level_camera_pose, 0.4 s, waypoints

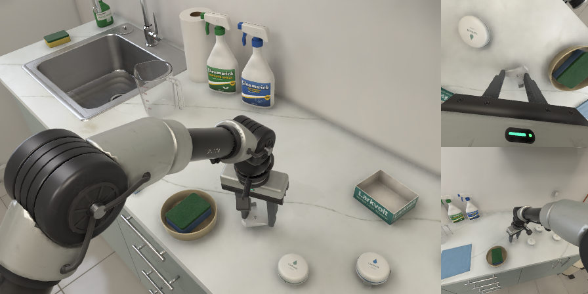R 35 728 572, 7 98 16, -92 0 39, 53. Camera 769, -5 67 74, 100 7 0
R509682393507598516408500539053

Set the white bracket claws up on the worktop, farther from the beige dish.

R522675408509598515416500554045
